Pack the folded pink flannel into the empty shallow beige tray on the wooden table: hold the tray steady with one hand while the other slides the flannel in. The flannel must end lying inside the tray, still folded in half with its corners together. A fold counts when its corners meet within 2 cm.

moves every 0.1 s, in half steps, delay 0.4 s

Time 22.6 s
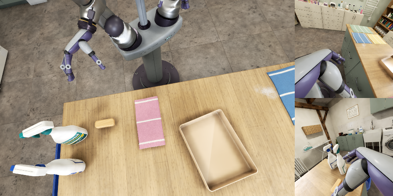C568 R426622323524563426408491462105t516488636i528615637m505616638r482616634 L513627403492571430408468478105t517512636i528385637m506384638r482384634

hold
R502502498502498502500 L501500494496500497500
R507506497503498505500 L505502485492500490500i500501500r500501500
R511510496505494507500 L512506472483500482500t500498501m500501500r500502500
R518514494508490512500 L517508459475502472500t500492502i500504501m500503500r500505500
R524520491510488519500 L522508443467504460500t500496501m500505500
R531526488514484523500 L529506429461504453500t500494501i500506501m500502500r500505500
R533530487517482526500 L533504421460506447500t500501500i500503500m500502500r500502500
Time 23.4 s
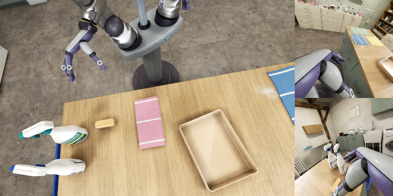C568 R427623323523564427409489461105t516488636i528615637m505616638r482616634 L514627401496568426406472480105t517512636i528386637m505384638r482385634

R537532487519480528500 L536502416461508443500t500499500i500503500m500504500r500502500
R539532488517480528500 L537500414465510444500i500503500m500505500r500503500
R539532488517478528500 L539500412470512440500t500499499m500505500r500504500
R539530490519478528500 L541504413474514439500t500497499i500503499m500505500r500505500
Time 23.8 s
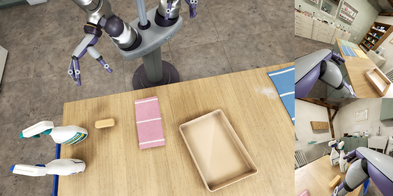C568 R432628322520574436416480450105t516488636i528615637m506616638r482616634 L521627386510546412401497487099t516506637i528391639m505388638r483390634

R537532489519480528500 L540508414478514438500t500496500i500503500m500504500
R537532487519480528500 L541508413483516437500t500495500i500504500m500505500r500504500
R537532487517480528500 L541506411487516436500t500496500m500501500r500505500
R539532488517480528500 L543506413491516435500t500488501i500507501m500503500r500505500
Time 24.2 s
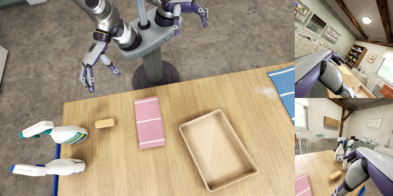C568 R440636319512585449430470435105t516488636i528615637m505616638r482616634 L529625367516519403407537492093t517505637i527395638m505394638r483394634

R539536488519480528500 L545508413496514434500t500498500i500502500m500503500r500502500
R539536488519480528500 L546510416499514434500t500497500i500503500m500505500r500504500
R542536486517478528500 L547516414503514435500t500499499i500501499m500505500
R544536485517478528500 L547518414508514432500i500503500m500505500r500505500
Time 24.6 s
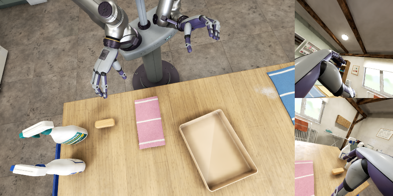C568 R448643318499592461448467422105t516488636i528615637m506616638r482616634 L536625348508503400434575497083t517498637i527399638m506398638r484400634

R542538484519480528500 L544516415512512431500t500496500i500504500m500505500r500504500
R540538486519480528500 L542522415516510432500t500495500i500504500m500505500r500505500
R539536488517480528500 L541532413518508432500t500495500i500504500m500504500
R539534490517480528500 L541540413520506433500t500496500i500504500m500505500r500504500
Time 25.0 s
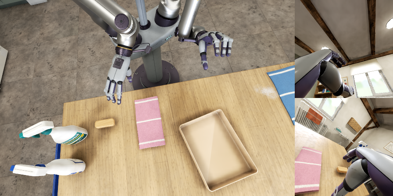C568 R456651315483595473468469411105t516488636i528615637m506616638r482616634 L544628329498503400476597504073t517493637i527403638m505404638r484404634

R539536488519480528500 L542548407525506432500t500496500i500504500r500504500
R537536489517480528500 L540552406527504432500t500496500i500504500m500504500r500505500
R539536490515480526500 L542558407526502434500t500496500i500505500m500503500
R535532491514484521500 L539558410526500436500t500496500i500505500m500504500r500504500
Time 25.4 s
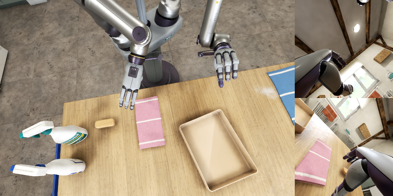C568 R464659313466592482488476404105t516488636i528615637m505616638r482616634 L551635310495518402526595516063t517488637i526408638m505410638r485409634

R527526489512486519500 L537558414525498438500t500496500i500505500
R518516494509490514500 L530552427522498443500t500493499i500504499m500503499
R513510497506494509500 L527546440516496452500t500487498i499507499m500505499r500503500
R509506498503496505500 L521530457512496464500t500498500i500502500m500502500
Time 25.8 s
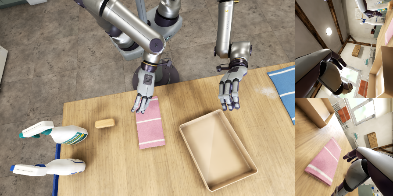C568 R472666311450585487506488401105t516488636i528615637m506616638r482616634 L559649290505537407568566530053t517483637i526414638m505414638r485414634

L514518470507498477500t500498500i500503500m500501500
L512508484504498489500t500505501i500498500
L506504493
L502498498498500498500m500500501
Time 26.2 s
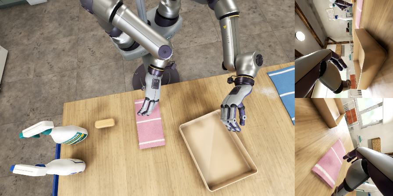C568 R475670310442581489514496401105t516488636i528615637m505616638r482616634 L566662276523546414587530539036t517473636i525421637m506419637r485418634

hold
hold
R500502500 L500500500
R502516502 L500506500
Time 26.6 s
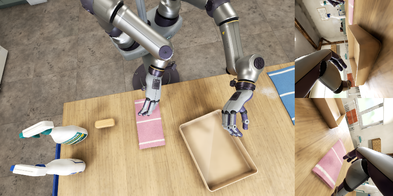C568 R475670309442581488514496401105t516488636i528615637m505616638r482616634 L568663273527546416589522541041t517477637i525419638m506420637r486419634

R501532504 L500516498
R499542504 L500530498502502500500
R497540504 L500540498
R497530504 L500544500
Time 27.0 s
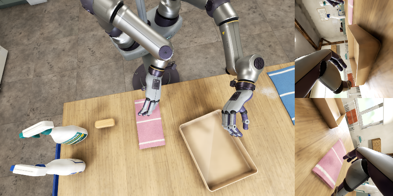C568 R475670309442581488514496401105t516488636i528615637m505616638r482616634 L568663273528546415589522541042t517478637i525419638m506419638r486419634

R499516506500500498500 L500538502502500500500t500498500i500502500m500503499r500503500
R498506518501500496500 L500528500i500500501m500502499
R495502534501500496500 L498518498t500494499i500502500m500502499r500505500
R492502545499500494500 Lt500496500i500503500m500504500
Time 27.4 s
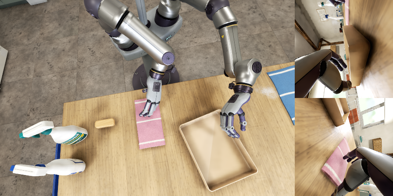C568 R475678310442581488514496401105t516488636i528615637m506616638r482616634 L568670272527546416589522540042t517478637i525419638m505419638r486419634

R492506547495500493500t500502501i500496501m500497500r500497500 L500500500i499506500r500505500
R492512547483500492500t500503501i500497501m500499500r501494500 Lt500498501m500504501r500505500
R495516544473500492500t500507502i500495502m500498500 Lt499497500i500505500m500504500r500505500
R496518538467498493500t500506501i499493501m500496500 Lt499496500i499505500m500505500r500505500
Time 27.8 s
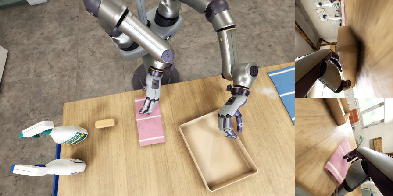C568 R474680315444582488514495401105t516488636i529616637m505616638r482616634 L568676272526547416589522540036t517474636i525421638m505422637r486423634

R494518527467498493500i499490501m500492500r500495500 Lt500495500i499505500m500505500r500505500
R495518523465500493500t500502499i499490500m500490500 Lt500496500i500505500m500505500r500505500
R496518520465500493500t500504499i499494500m500494500r501493500 Lt500496500i499506500m500505500r500505500
R498516518465498493500t500508500i500495500m500495500 Lt500496500i499505500m500505500r500505500
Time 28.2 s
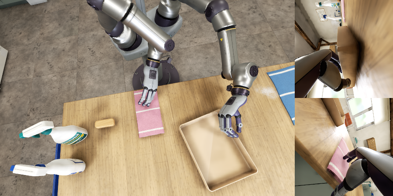C568 R473682324450583475514479403104t516493637i528613638m506614638r483610634 L568676273527547416589521540027t517471637i524427638m506428638r486429634

R499514516463498492500t500506500i499492500m500493500r501494500 Lt500496500i499506500m500505500r500505500
R499512516463498492500t500509500i499488500m500489500r501490500 Lt500495500i499506500m500505500r500505500
R499510514464498495500t500502500i500499500m500499500r500495500 Lt500495500i499506500m500502500r500505500
R499508512468498495500t500507500i500497500m500499500r500495500 Lt500495500i500505500m500499500
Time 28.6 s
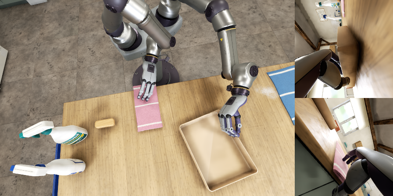C568 R472685328455576454513454412089t517499637i527605638m506604638r483604634 L568676273527547416589521540015t517466637i524434638m506434638r487436634

R500506508474500497500t500503500i500495500m500495500r500497500 Lt500495500
R501504504484500497500t500504500i500495500m500495500r500495500 Lt500495500
Rt500504500i500495500m500495500r500496500 Lt500496498i500504498m500503499r500503500
Ri500496500m500497500 Lt501492497i499508497m500504499
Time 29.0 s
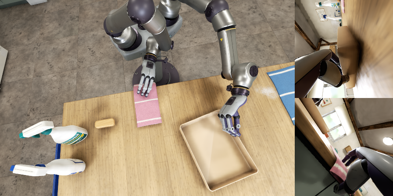C568 R472687331460564434511432427075t517506637i527598638m506597638r484595634 L568676272527547416589521540003t517460637i523442638m505438638r488442634

Rt500502500i500498500m500499500r500496500 Lt501488495i499510496m500505498
Rt500507500i500495500m500497500r500495500
Rt500501500i500499500m500499500r500498500 Lt501487496r500501500
Rt500505500i500496500m500497500r500497500
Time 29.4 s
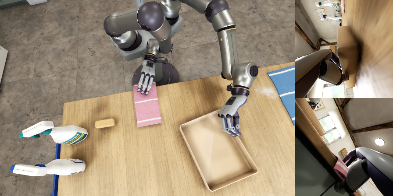C568 R472687331462558428509425434063t517512637i526592638m505591638r485590634 L568676273527547416589521540001t517458637i523443638m506438638r488445634

Rt500509499i499493499m500496499r500497500 Lt502488496
Rt500506499i500494499
Ri500495500m500497500r500496500
Ri500495500m500498500r500496500
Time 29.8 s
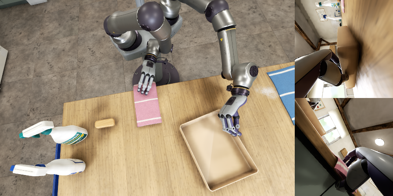C568 R472687331462558428509425434057t517516637i526590638m506589638r485586634 L568676273527547416589521540000t516457637i523444638m505439637r488446634

Rt500498500i500496500
Rm500499500r500498500
hold
Rt500499500
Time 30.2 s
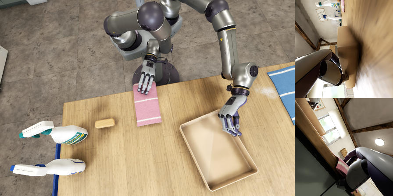C568 R472687331462558428509425434047t517522636i526588638m506585637r485582634 L568676273527547416589521540000t517457637i523444638m505439637r488447634

R498498500
R498492500t500499500i500497500
R498488502t500502500i500496500m500499500
R499486504i500496500
R501486506t500506500i500495500m500498500r500499500
R500486508t501512498i499493499m500496499
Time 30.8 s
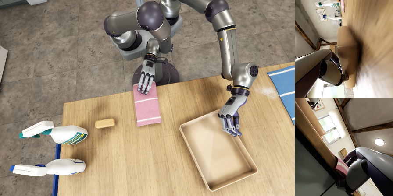C568 R472686331462558428509425434049t517520636i526587638m505583637r486579634 L568676273527547416589521540000t517457637i523444638m506439637r488447634

R498488510t500499500i500499500m500499500r500498500
R498490510t499501501i500496500m500495500r500495500
R500492510t499505502i499492501m500492501r501490500
R500494510t500510501i499489501m500489501r501493500
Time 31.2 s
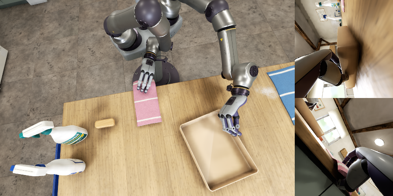C568 R472683332462558428510425434041t517524636i525581638m506582637r486579634 L568676273527547416589521540000t517457637i523444638m505439637r488447634

R500494510t500504500i500495500m500496500r500494500
R500496508t500505500i499494500m500495500r500494500
R499498504t500505500i499493500m500495500
R500500502r501494500
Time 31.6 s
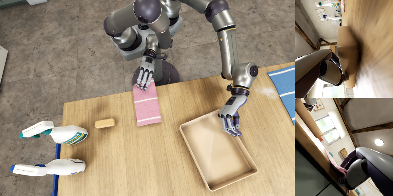C568 R472681334462558428510425434028t516529637i524573638m505574638r486571634 L568676273527547416589521540000t517457637i523444638m506439637r488447634

R500496500t500506500i499493500m500495500r500494500
R500488498t500506500i499492500m500495500r500494500
R501474494498500500500t500507500i499491499m500495500r501494500
R502456490t500508499i499489497m500495500r501494500
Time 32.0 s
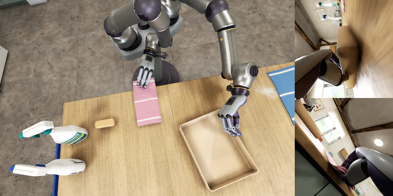C568 R472681336462558428510425434013t517536637i524565639m506567638r487564634 L568676273527547416589521540000t517457637i523444638m506439637r488447634

R504442482496500499500t501503499i499493498m500494500r500495500
R504432472494500499500m500494499
R504428462494498499500m500493499
R504424450494496499500t501510498i499493498m500497499
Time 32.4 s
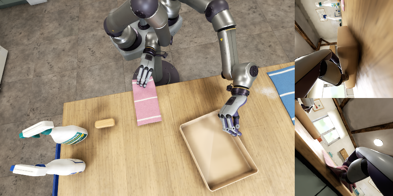C568 R472677335462558428509425435006t516539638i523561640m505562638r488557634 L568676273527547416589521540000t517457637i523444638m506439637r488447634

R508420440492496498500t502517495i499490496m500496497
R510416433492494498500t503523493i499486495m500494496
R512420431492494498500t503525492i499484494m500493496
R520422426492492498500
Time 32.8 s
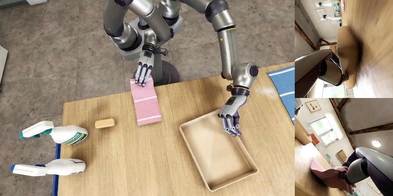C568 R473662328463556426509423437005t515537638i523559639m506557639r488553634 L568676273526547416589521540000t517457637i523443638m505439637r488447634

R529426429492492498500
R536426434495492497500
R545428440496490497500
R555428444496488497500
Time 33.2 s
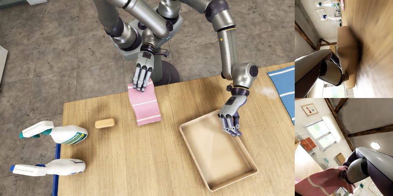C568 R476644313466552422510420441003t515539638i523559639m506558639r488553634 L568676273527547416589521540000t517457637i523443638m505439637r488447634

R562436448496488497500
R566446448498488498500
R571458445498486498500
R577470443498486498500
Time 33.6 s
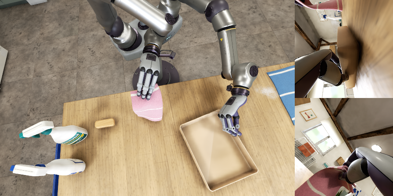C568 R484628299471550419513418444003t515539638i523559639m505558639r488553634 L568676273527547416589521540000t517457637i523443638m506439637r488447634

R583486438498486498500
R584498430498486498500
R587506428496484497500
R590508431496484497500
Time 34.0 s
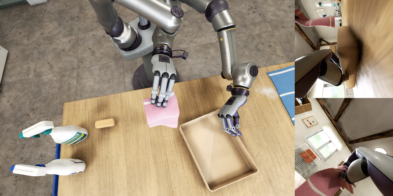C568 R499616287479550416516417446003t515539638i523560639m506558639r488553634 L568676273527547416589521540000t517457637i523444638m506439637r488447634

R587506435498484498500
R587508435498484498500
R583508434499486496500
R583508434499486496500
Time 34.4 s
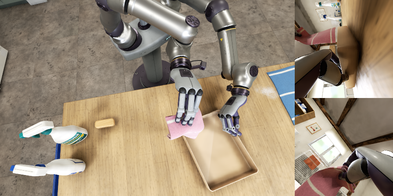C568 R517615273487549414520416449003t516539638i523560639m505558639r488553634 L568676273527547416589521540000t517457637i523444638m505439637r488447634

R579506437498486498500
R571508445498486498500
R558506457498488498500
R537504471498492498500
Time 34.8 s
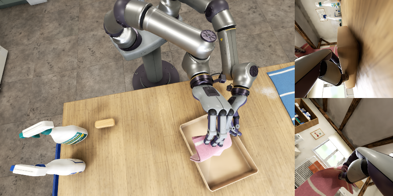C568 R535615258496549413523416451003t516539638i523560639m505558639r488553634 L568676273527547416589521540000t517457637i523443638m506439637r488447634

R524502483498494498500
R512502492
hold
R502502498
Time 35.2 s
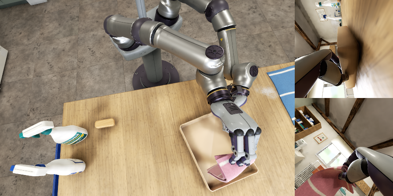C568 R548616248503549413526416453003t516539638i523560639m505558639r488553634 L568676273527547416589521540000t517457637i523443638m505439637r488447634

hold
hold
hold
hold
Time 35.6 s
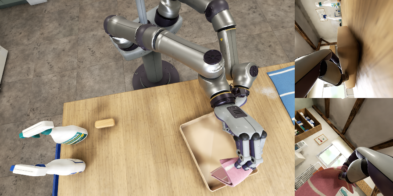C568 R550616246505549413526415454003t516539638i523560640m506558639r488553634 L568676273527547416589521540000t517457637i523444638m505439637r488447634

hold
hold
hold
hold
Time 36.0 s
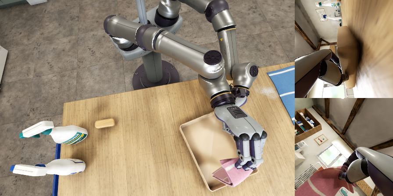C568 R550616246505549413526415454003t516539638i523560640m505558639r488553634 L568676273527547416589521540000t517457637i523443638m506439637r488447634

hold
hold
hold
hold
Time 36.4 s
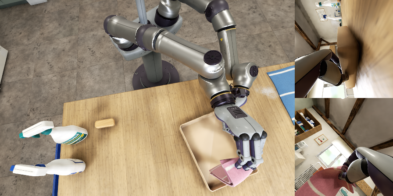C568 R550616246505549413526415454003t516539638i523560640m505558639r488553634 L568676273527547416589521540000t517457637i523443638m505439637r488447634

hold
hold
hold
hold
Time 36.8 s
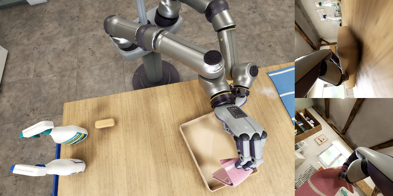C568 R550616246505549413526415454003t516539638i523560640m505558639r488553634 L568676273527547416589521540000t517457637i523443638m505439637r488447634

hold
hold
hold
hold
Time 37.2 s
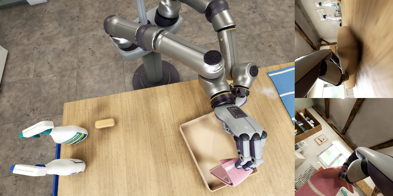C568 R550616246505549413526415454003t516539638i523560640m505558639r488553634 L568676273527547416589521540000t517457637i523443638m505439637r488447634

hold
hold
Lt503487495m500503499
hold
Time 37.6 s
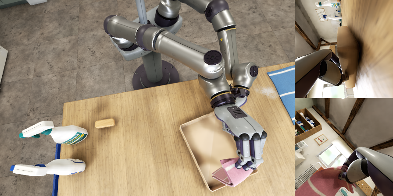C568 R550616246505549413526415454003t516539638i523560640m505558639r488553634 L568676273527547416589521540000t517457637i523443638m506439637r488447634

hold
hold
hold
hold
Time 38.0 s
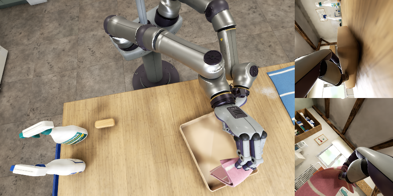C568 R550616246505549413526415454003t516539638i523560640m506558639r488553634 L568676273527547416589521540000t517457636i523443638m506439638r488447634

hold
hold
hold
R503508495500498500500
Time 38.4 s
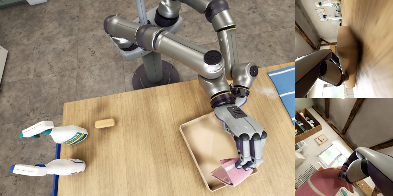C568 R550616246505549413526415454003t516539638i523560640m506558639r488553634 L568676272527547416589521540000t517457636i523443638m506439638r488447634

R507520485500494500500
R510538473500490500500
R511550468500486500500
R511556468500486500500
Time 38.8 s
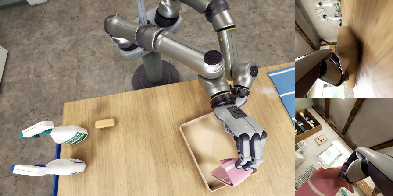C568 R551616246505549413526415454003t516539638i523560640m505558639r488553634 L568676273527547416589521540000t517457636i523443638m506439638r488447634

R506552479500490500500
R499550504502498500500
R492542529504504503500
R484538548503508505500
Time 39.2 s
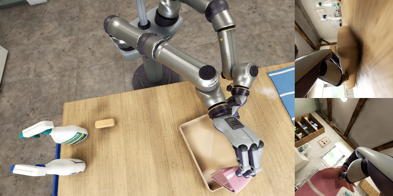C568 R553625240512549414530415456003t516539638i523560640m506558639r488553634 L568676272527547416589521540000t517457636i523443638m506439638r488447634

R474544556505514507500
R475550562507516508500
R476558564508516510500
R479560563510514510500
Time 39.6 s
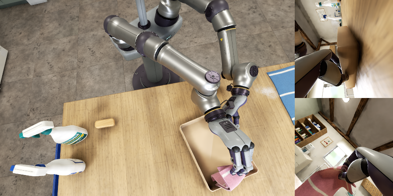C568 R552636243512551415532417455003t516540638i523560640m505558639r488553634 L568676273527547416589521540000t517457636i523443638m506439638r488447634

R477558559510514510500
R476558554511512508500
R477558552511510506500
R475556550509510506500
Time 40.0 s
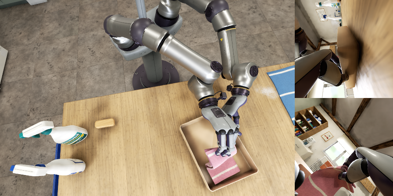C568 R547647256501555416532420448003t516539638i523560639m505558639r488553634 L568676273526547416589521540000t517457636i523443638m505439638r488447634

R480552547509508506500
R484540536507506506500
R491526525
Rt502518494i499489496m500496497r500502500
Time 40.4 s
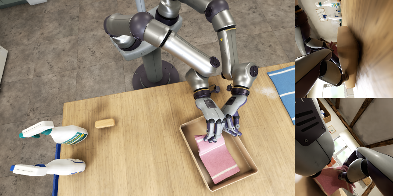C568 R541660268492560420531426441003t516539638i523560639m506558639r488553634 L568676273526547416589521540000t517457636i523443638m506439638r488447634

R500500500t501511497i500495498m500498498r500504499
R503494496t500500498i500504498m500506499r499509500
R503490496t500505498i500501499m500501499r500505500
R499486506t500499498i501505498m500505499r499508500
